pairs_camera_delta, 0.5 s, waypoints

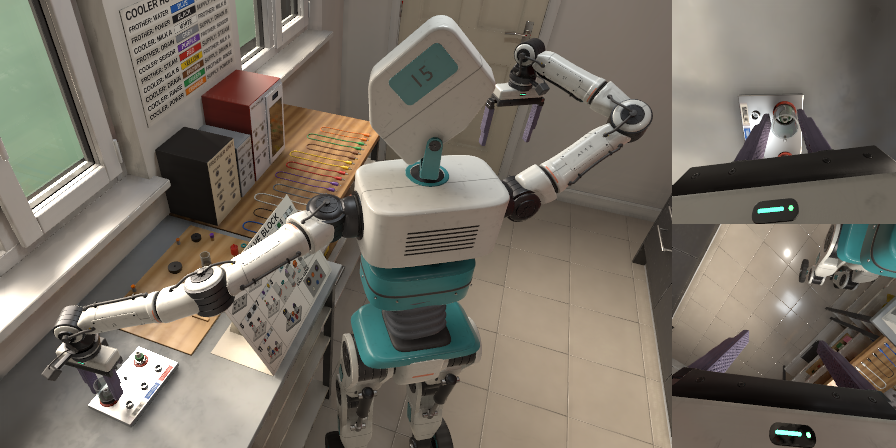R 497 -251 1453, -3 76 65, -98 10 -16, 128. L -558 405 1201, -3 76 65, -96 -19 18, 50. Base. Camera 1156, 3 -76 -65

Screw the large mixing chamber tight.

L: position x=+0 y=+0 z=+0 rotation rx=+1.7 ry=-46.2 rz=-39.9
